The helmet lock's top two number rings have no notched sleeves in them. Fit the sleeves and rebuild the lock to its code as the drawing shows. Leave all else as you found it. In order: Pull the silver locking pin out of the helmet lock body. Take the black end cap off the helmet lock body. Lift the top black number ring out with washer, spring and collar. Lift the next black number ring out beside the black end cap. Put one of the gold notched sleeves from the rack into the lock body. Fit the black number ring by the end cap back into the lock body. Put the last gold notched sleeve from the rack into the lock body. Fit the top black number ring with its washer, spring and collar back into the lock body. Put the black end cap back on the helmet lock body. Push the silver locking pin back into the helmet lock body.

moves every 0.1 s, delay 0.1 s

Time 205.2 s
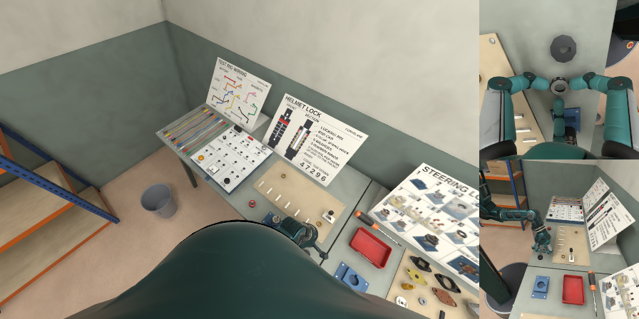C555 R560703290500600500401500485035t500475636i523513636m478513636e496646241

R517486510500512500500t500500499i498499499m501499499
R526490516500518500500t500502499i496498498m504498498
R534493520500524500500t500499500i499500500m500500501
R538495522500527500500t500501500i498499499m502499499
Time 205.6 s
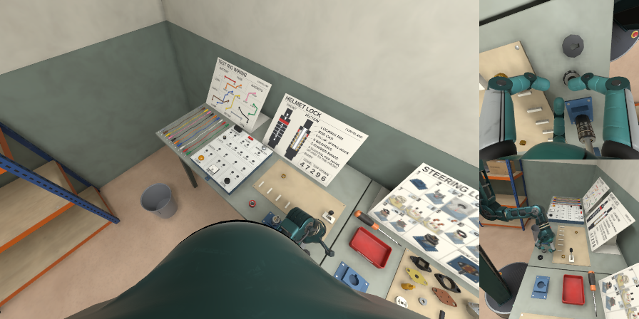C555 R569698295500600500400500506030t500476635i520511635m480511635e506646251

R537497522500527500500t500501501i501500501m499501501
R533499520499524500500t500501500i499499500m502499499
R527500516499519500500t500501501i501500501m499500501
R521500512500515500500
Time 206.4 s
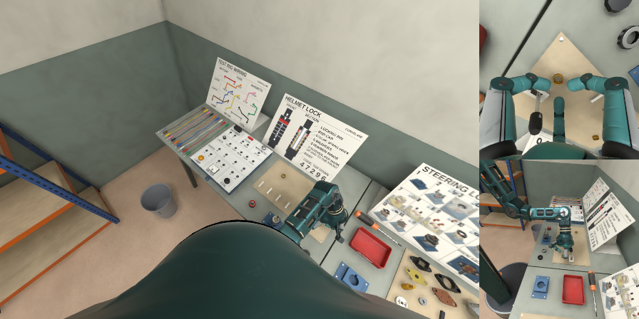C555 R589698306500600500416500554030t500477637i520511636m480511636e526639270

hold
hold
hold
R500505500500501501500
R499511500500502501500
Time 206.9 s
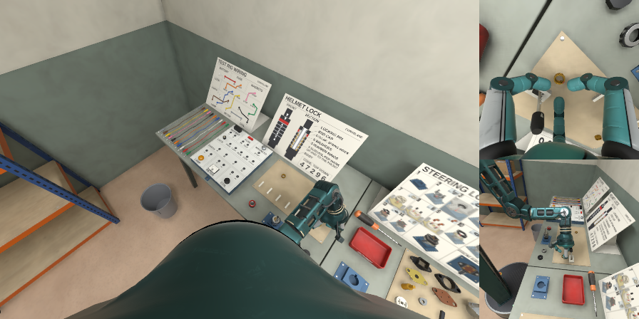C555 R589698306500600500416500554030t500477637i520511636m480511636e527639271

R499515500500502500500
R500516500500502500500
R500513500
R500510500
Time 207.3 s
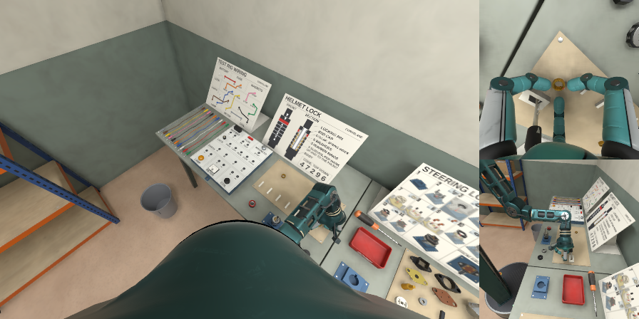C555 R589704306499600500418500557030t500477637i520511636m480511636e527639271

hold
hold
hold
Rt500505499i496498500m504498500
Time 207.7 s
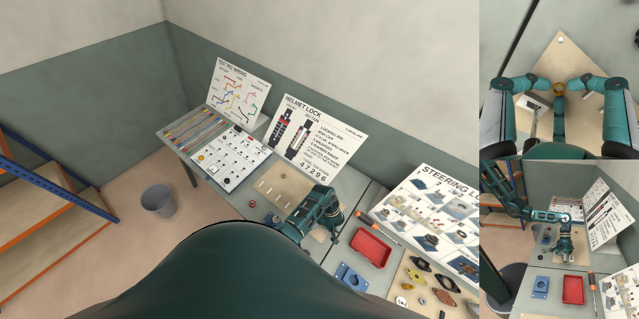C555 R589706306499600500418500557030t500477637i520511636m480511636e527638271

R500501500t500505499
Rt500505500i496498500m504498500
Rt500503500i496498500m504498500
Rt500503500i496498500m504498500
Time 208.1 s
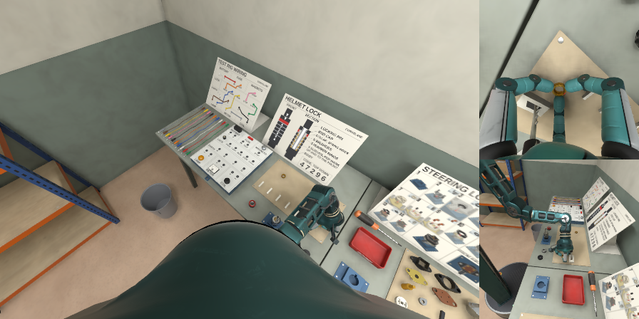C555 R589706306499600500418500557020t500482636i516509637m484509637e528638272

Rt500499500i499500500m501500500
Rt500501498i497498497m503498497
Rt500503497i494497495m506497495
Rt500504497i494496495m507496495
Rm506497496
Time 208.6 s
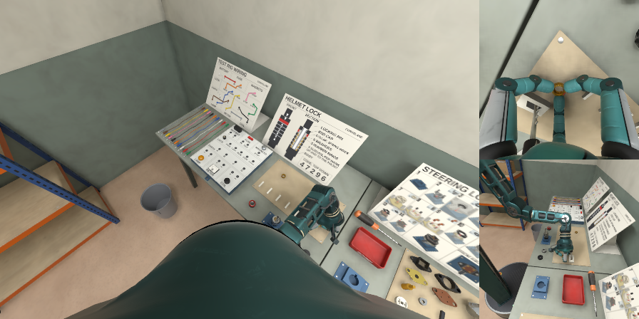C555 R589706306499600500418500557018t500483635i515509635m485509635e527638271

Ri495497497
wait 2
R500493500t500503499
R499486500
R494482500500496500500
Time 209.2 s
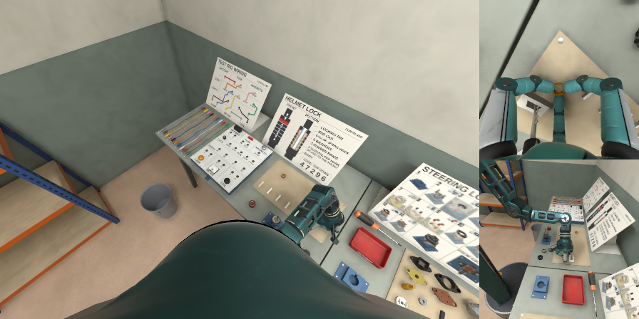C555 R589704306499600500418500557018t500483635i515509635m485509635e527639271

R488481500500490500500
R480479500500483500500
R473478500500478500500
R468478500500474500500
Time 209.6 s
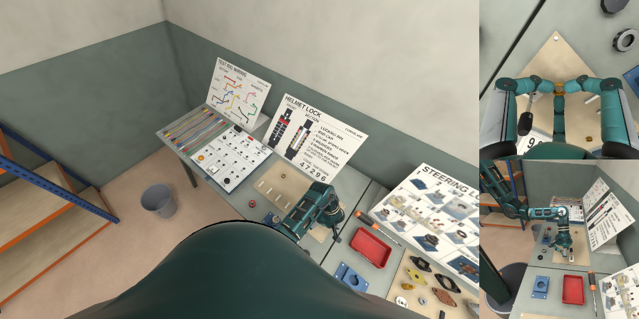C555 R583696306500600500409500541018t500483635i515509635m485509635e519642265

R465479501500471500500
R464480501500470500500
R464482500500471501500
R465483500500471501500
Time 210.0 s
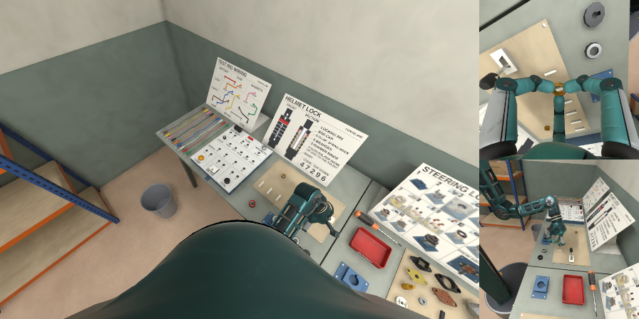C555 R568687307501600500400501500018t500483635i515509635m485509635e509646256

R465484500501470501500
R465485500501470501500
R465487500500471501500
R468490501500474500500
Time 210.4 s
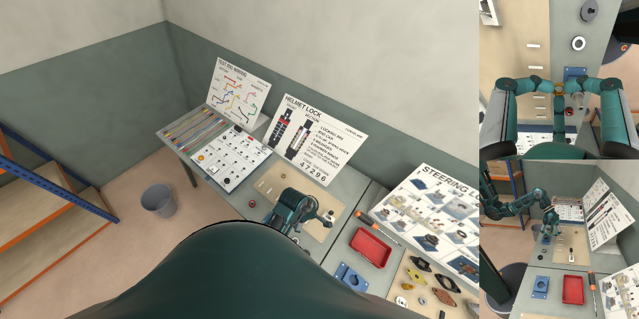C555 R553680307500600500409500458018t500483635i515509635m485509635e502647248

R472493501500477500500
R477497500500481501500
R483501500500486501500
R490506500500492501500
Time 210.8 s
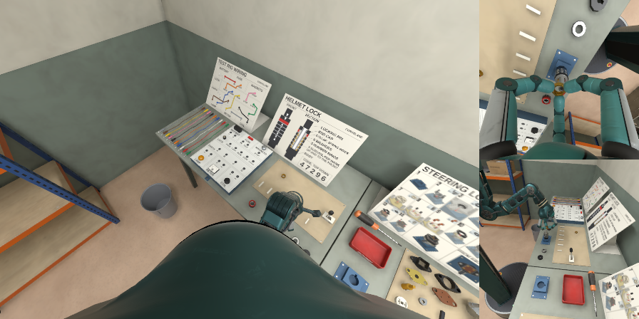C555 R542677307500600500427500431018t500483635i515509635m485509635e499647242

R495510500500496501500
R498512500
R500510500
R500506500
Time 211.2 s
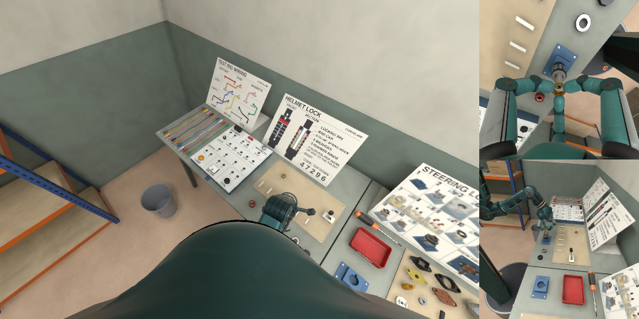C555 R540682307500600500431500427018t500483635i515509635m485509635e498646240

hold
hold
hold
R500505500t500503498i496496497m505496497
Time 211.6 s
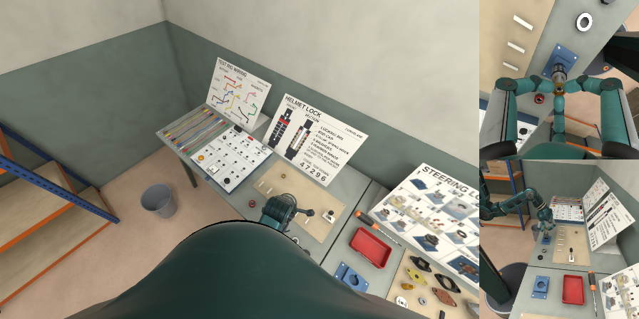C555 R540682307500600500431500428018t500483635i515509635m485509635e497646240

R500510500500499500500i496496497m505496497
R500514500500498500500i496496497m505496497
R500515500500497500500i496496497m505496496
R500513500i496496497m505496496
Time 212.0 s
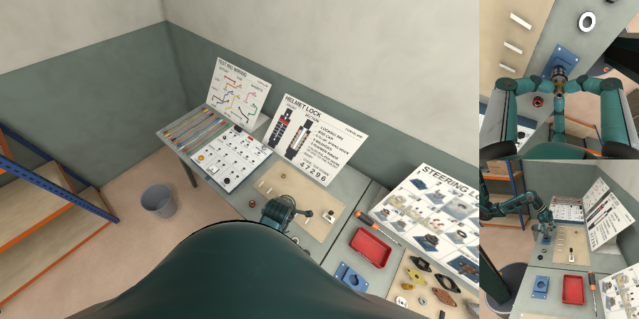C555 R540688307500600500433499426018t500483635i515509635m485508636e497646238

R500509500i497497498m504497497
R500505500t500501499i499499499m501499499
Rt500499500i501500500m499500500
Rt500498500i501501500m499501500
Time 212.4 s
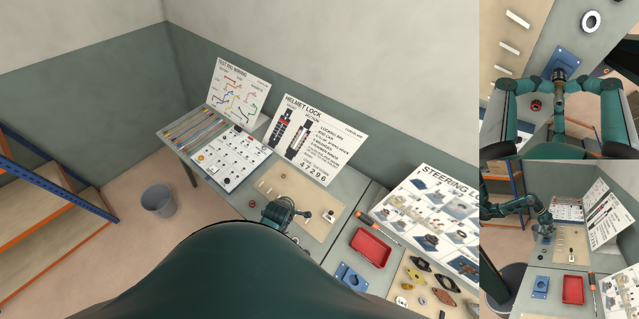C555 R540690307500600500433500425019t500483635i515509635m485509636e496646238

Rt500497501i502501500m498501500
Rt500497500i502501500m498501500
Rt500497500i503502500m497502500
Rt500497500m497502500
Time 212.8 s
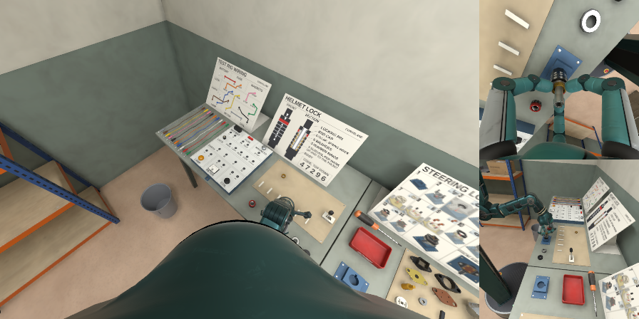C555 R540690307500600500433500425024t500479635i517510635m483510636e496646238

Rt500498501i502501501
Ri502501501m498501501
Rt500499501
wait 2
R500493500t500495500i505503500m495503500
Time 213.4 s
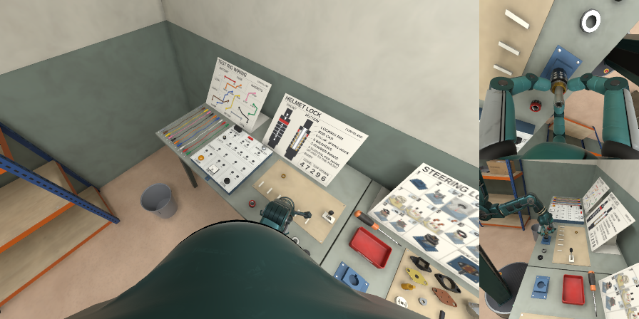C555 R540690307500600500433500425030t500477636i520512636m480512636e496646238

R500485500t500494500
R500476500
R501472499
R505476496500504500500
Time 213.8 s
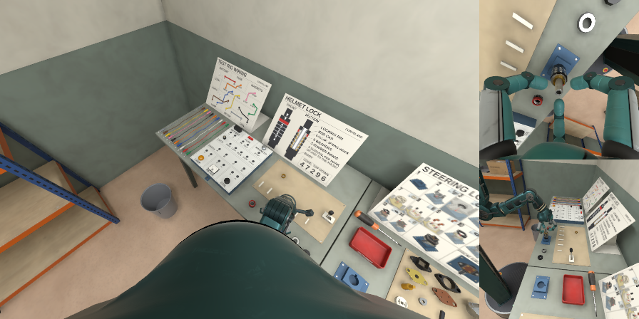C555 R540681307500600500433500425041t500471636i525514636m475514636e497646240

R510484492500509500500
R518491485500515500500
R524498479500521500500
R529508475499525500500
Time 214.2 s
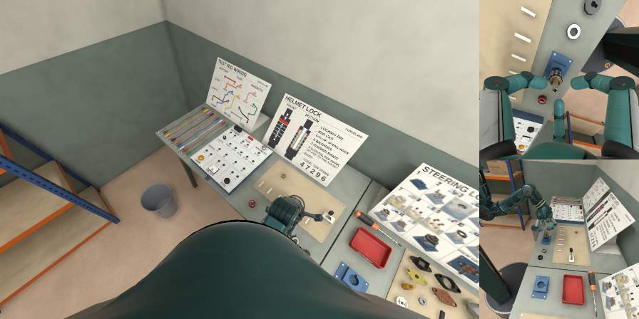C555 R547677301500600501419500441041t500471636i525514636m475514636e497646241

R530519474499526500500
R527528478500523500500
R521533482500518500500
R513534488499512499500
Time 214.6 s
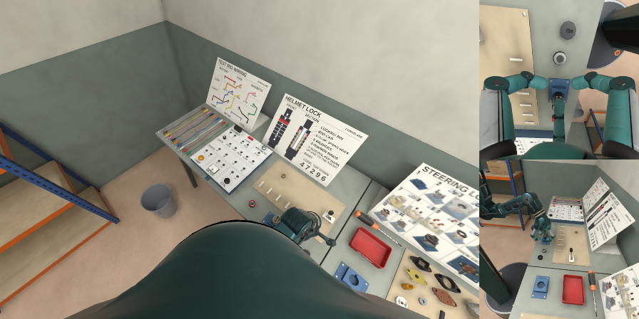C555 R558687291499600501404499471042t500471636i525514636m475514636e496646241

R507532493499507499500
R503524497500503499500
R501515498500501499500
R500507499
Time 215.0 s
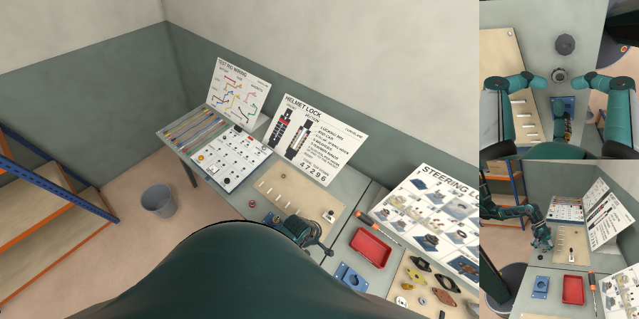C555 R560698289499600500403499477042t500471636i525514636m475514636e495646241

hold
hold
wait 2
R500506500
R500512499
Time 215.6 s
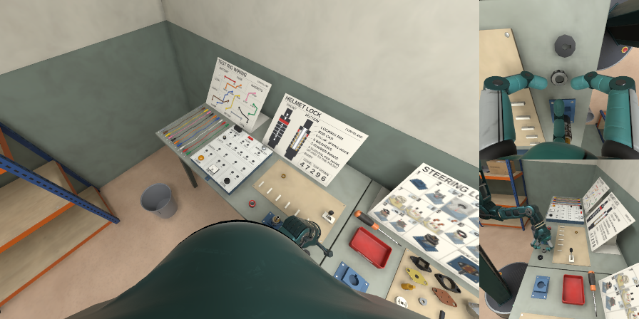C555 R560698289500600500403500477042t500471636i525514636m475514636e495646240

R500516499500501500500
R500517499
R500515500
R500511500
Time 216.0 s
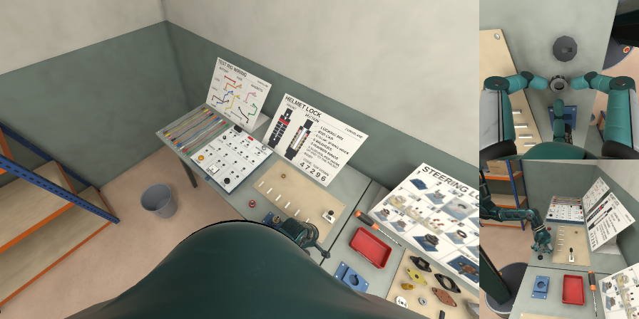C555 R560705289500600500402500478042t500471636i525514636m475514636e495646240

R500506500
hold
hold
Rt500504500i498499500m502499500
Rt500506500i496498500m504498500
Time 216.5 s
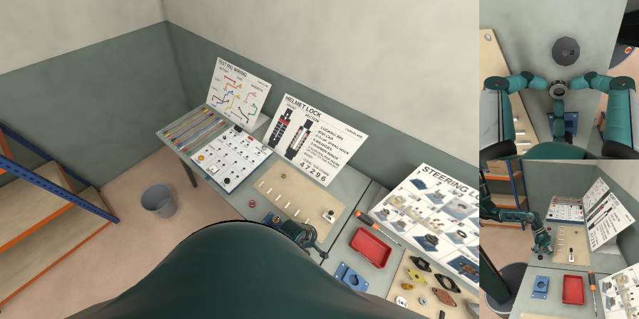C555 R560707289500600500402500478041t500471636i525514636m475514636e495646240

hold
Rt500504500i496498500m504498500
Ri496498500m504498500
Rt500502500i496498500m504498500
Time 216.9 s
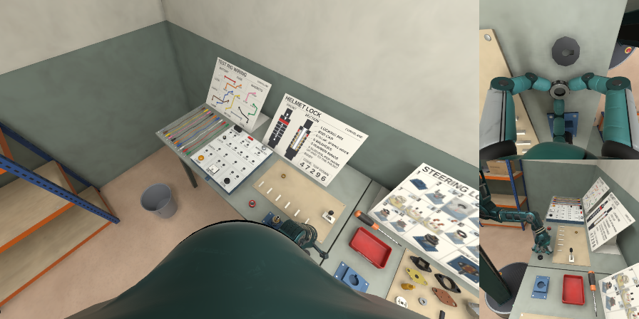C555 R560707289500600500402500478031t500477636i521512636m479512636e495646240

Rt500499499i499499499m501499499
Rt500501498i496498497m504498497
Rt500503497i494496495m506496495
Ri494496496m506496496
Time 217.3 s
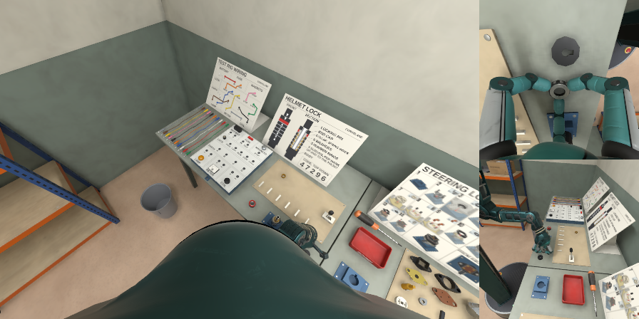C555 R560708289500600500402500478029t500477635i520511635m480511636e494646240

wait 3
Rt500502499
hold
hold
R500494500
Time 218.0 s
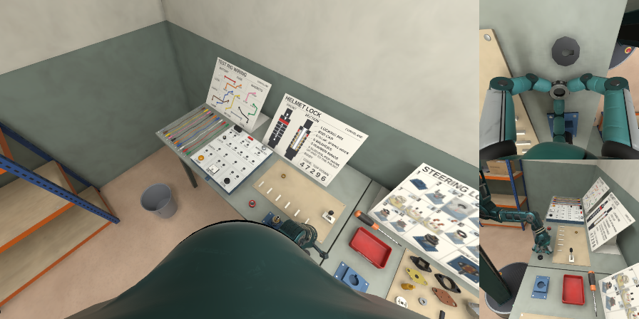C555 R560708289500600500402500478029t500478635i519511635m480511635e495646240

R500486500
R499476501
R498467502
R494460505
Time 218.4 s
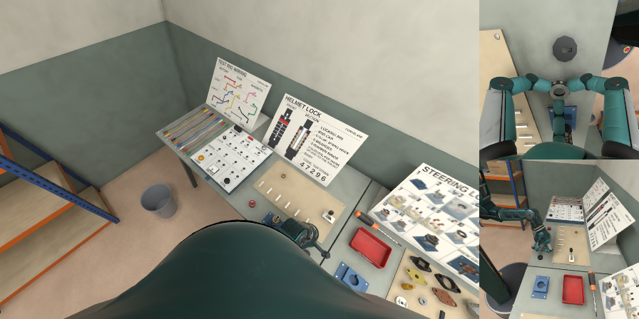C555 R560700289500600500402500478029t500478635i519511635m480511635e495646240

R490457509
R484460515
R478466520
R473475524m505496497
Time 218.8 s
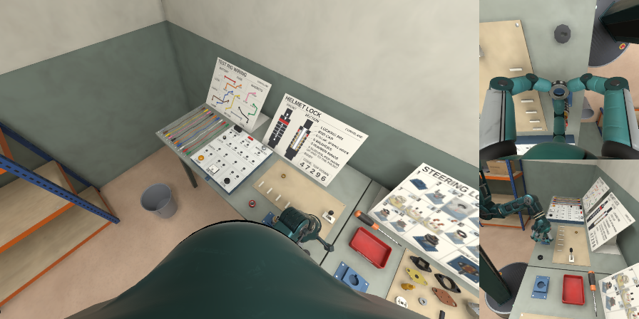C555 R554683294500600500403501478029t500478635i519511635m480511635e498647242

R471485526m505496497
R474493524m505496497
R479499519500501501500i495496497m505496497
R486501513i495496497m505496497
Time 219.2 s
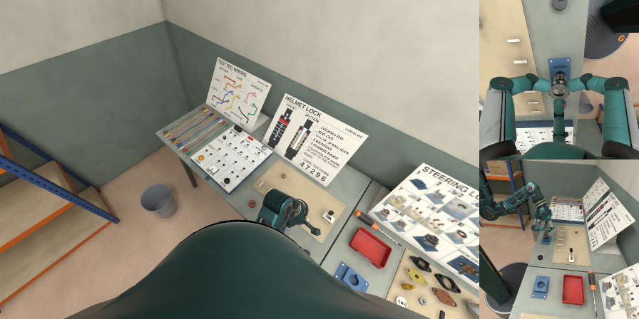C555 R543677304501600500402500478029t500478635i519511635m480511635e501647246

R491501509i495496497m505496497
Ri495496497m505496497
R499501501i495496497m505496497
Ri495496497m505496497
